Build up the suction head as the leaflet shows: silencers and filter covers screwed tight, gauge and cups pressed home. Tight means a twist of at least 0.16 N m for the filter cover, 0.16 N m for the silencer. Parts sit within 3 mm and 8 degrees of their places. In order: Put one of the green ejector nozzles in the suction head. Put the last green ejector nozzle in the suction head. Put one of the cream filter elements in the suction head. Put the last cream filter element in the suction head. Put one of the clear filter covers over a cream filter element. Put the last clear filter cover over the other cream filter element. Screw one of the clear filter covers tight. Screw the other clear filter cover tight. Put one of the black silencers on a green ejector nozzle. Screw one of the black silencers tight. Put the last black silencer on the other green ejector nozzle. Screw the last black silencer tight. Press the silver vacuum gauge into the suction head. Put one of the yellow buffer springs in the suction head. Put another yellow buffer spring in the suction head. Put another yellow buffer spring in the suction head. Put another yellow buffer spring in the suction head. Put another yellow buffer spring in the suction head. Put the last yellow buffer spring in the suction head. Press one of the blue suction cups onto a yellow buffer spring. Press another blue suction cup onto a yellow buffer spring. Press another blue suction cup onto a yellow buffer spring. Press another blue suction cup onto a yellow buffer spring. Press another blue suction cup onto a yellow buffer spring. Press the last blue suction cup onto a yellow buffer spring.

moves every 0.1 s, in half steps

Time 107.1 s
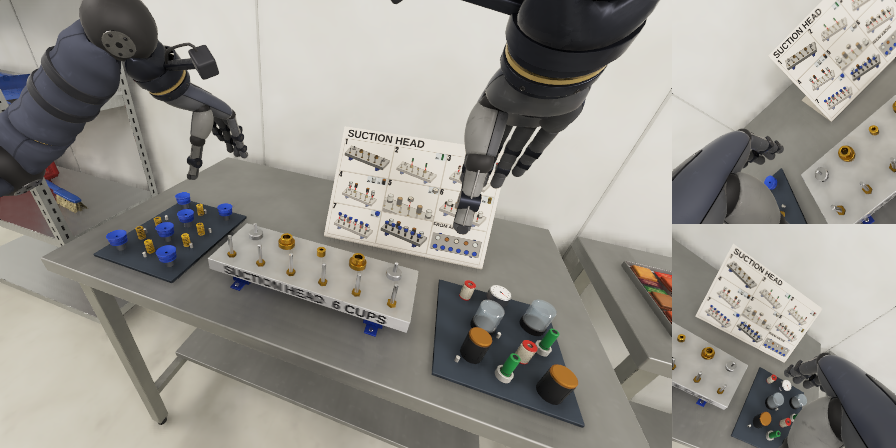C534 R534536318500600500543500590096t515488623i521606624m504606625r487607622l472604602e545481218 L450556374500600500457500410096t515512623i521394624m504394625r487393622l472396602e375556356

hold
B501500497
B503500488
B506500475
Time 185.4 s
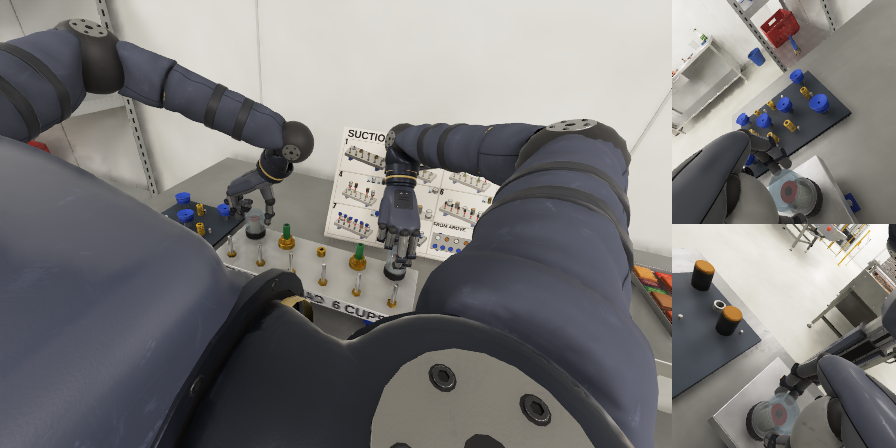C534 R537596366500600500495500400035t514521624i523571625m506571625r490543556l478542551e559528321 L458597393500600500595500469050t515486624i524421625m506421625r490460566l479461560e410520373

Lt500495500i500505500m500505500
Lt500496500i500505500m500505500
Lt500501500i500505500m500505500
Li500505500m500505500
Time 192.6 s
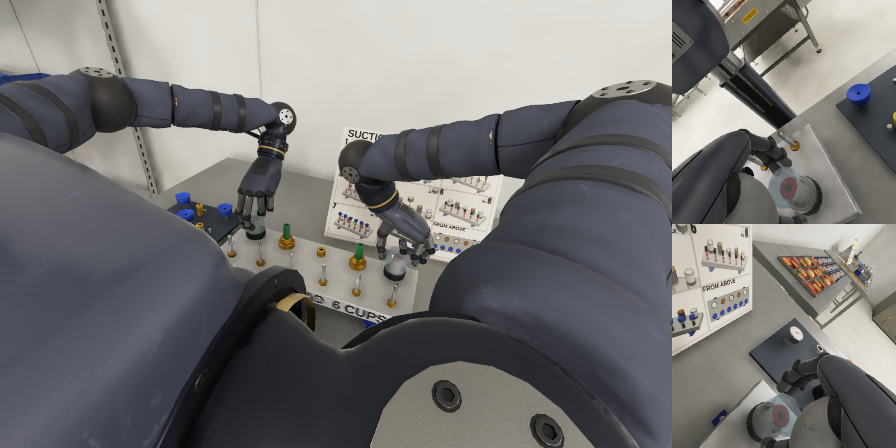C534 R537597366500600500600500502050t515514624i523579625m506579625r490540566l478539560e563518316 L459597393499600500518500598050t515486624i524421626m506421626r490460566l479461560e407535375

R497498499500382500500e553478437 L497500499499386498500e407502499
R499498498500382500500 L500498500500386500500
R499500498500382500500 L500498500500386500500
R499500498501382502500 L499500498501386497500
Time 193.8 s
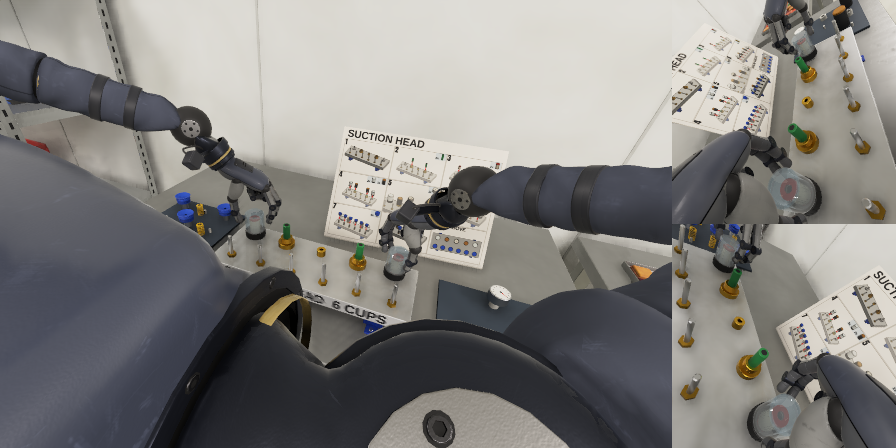C534 R536597366500600499452501588050t515514624i523579625m506579625r490540566l478539560e585519281 L459597393500600500402500479050t515486624i524421626m506421626r490460566l479461560e365521365

R504502499500444500500 L501500497500448500500e503476495
R502498499501442502500 L501500497500446500500e497504499
R498500501501440502500 L500500500500444500500e492530502
R498500501502440499500 L499500503500442500500e494546506
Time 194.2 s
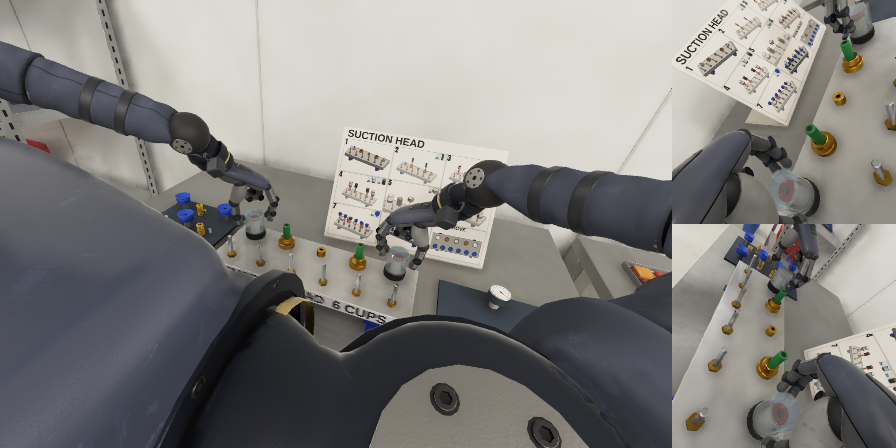C534 R537597366500600500420500559050t515514624i523579625m506579625r490540566l478539560e586526283 L459597393500600500418499442050t515486624i524421626m506421626r490460566l479461560e365521364

R500500500500434500500 L499500503500436500500e506546511
R502500499500418500500 L501500502500422500500
R502502499500404500500 L501500502500410500500
R500502500500394500500 L503500501501398502500
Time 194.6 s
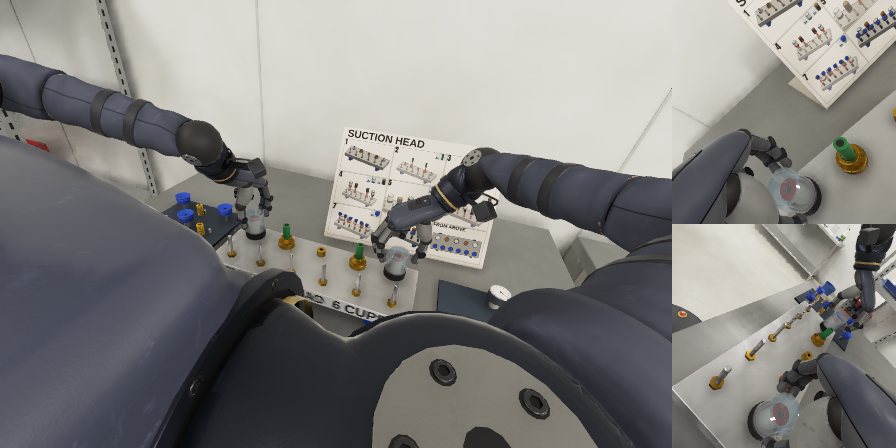C534 R537597366500600500400500500050t515514624i523579625m506579625r490540566l478539560e582532293 L459597393500600499466499406050t515486624i524421626m506421626r490460566l479461560e369528368

R498500501500386500500e446510593 L503500501501390502500e599498533
R501500502499382498500 L501500502501386502500
R501500502499380498500e431496585 L500500500501386502500
R500500500499380498500 L499502498499386503500e606502514
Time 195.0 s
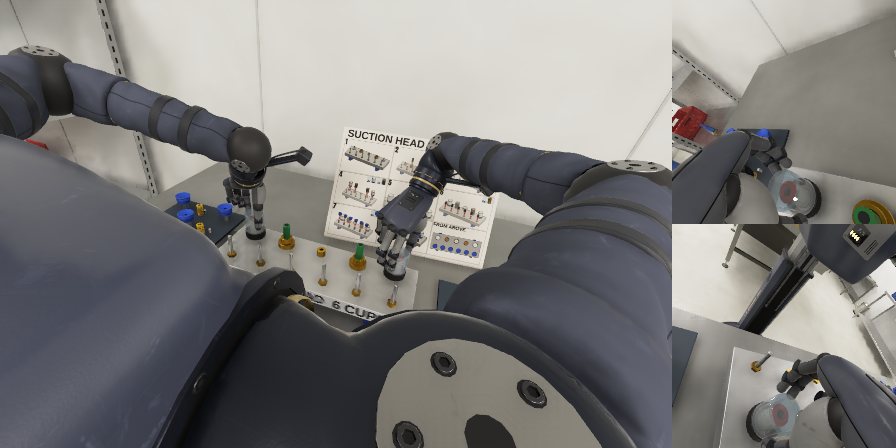C534 R537597366499600500437499423050t515514624i523579625m506579625r490540566l478539560e570534312 L459597394501600500548499412050t515486624i524421626m506421626r490460566l479461560e390529374

R500498500501386496500t500503500i500497500m500497500 L501502497499392503500t500496500i500504500m500504500e602464503
R500500500501424496500t500505500i500496500m500495500 L501498497501428502500t500495500i500506500m500506500e568460497
R502500499i500496500 L501496497501472502500t500495500i500506500m500506500
R502498499499494498500t500504500i500496500m500495500 Lt499496500i500506500m500506500
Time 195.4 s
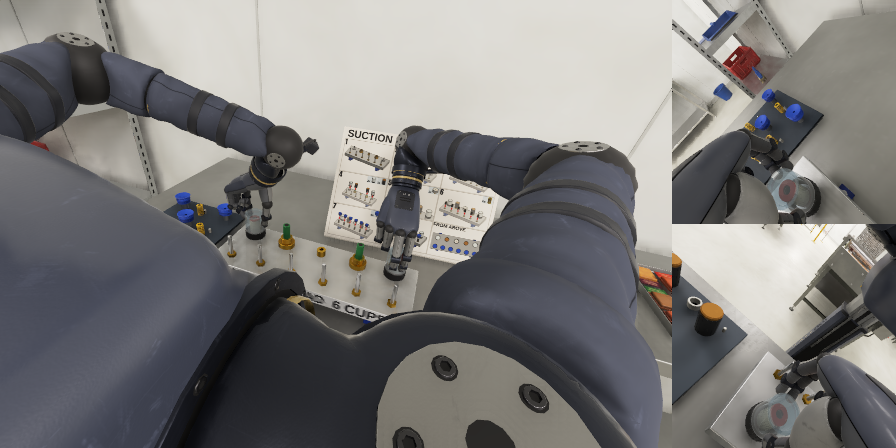C534 R537597366499600500476500403042t515518624i523575625m506574625r490540566l478539560e562532319 L459597394500600501580500440040t516481625i524426626m506426626r490460566l479461560e404524374

Rt500499500i500496500m500495500 L499500498498500501500t499496500i500506500m500501500
Rt500499500m500495500 Lt500499500i500502499m500501499
Ri500496501m500495500 Lt500493499i499504499m500505498r500500499l500500499
R502500499t500504499i500500501m500499499 Lt501485497i499508498m500509497r500500497l500500498
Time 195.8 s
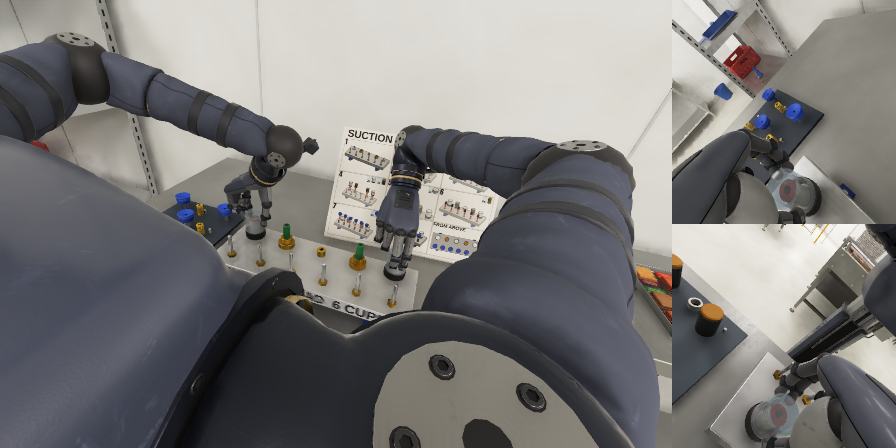C534 R536597366500600500477500403039t515517624i523571626m506570626r490540566l478539560e562532320 L459597393500600500580500440037t515480625i524428626m506427625r490460566l479461559e404524374

Rt500511498i500498499m500497498r500500498l501500498 Lt501480495i498512497m500512496l501500497
Rt501516497i499495498m500494497r500500497 Lr500500497
R500500500500506500500i499493498m500492498l501500497 L500498500500504500500t501480496i498512498r500500497l501499497
R502500499500546500500t501515498i499492499m500491498r500500497 L500498500500542500500t501480495m499511497
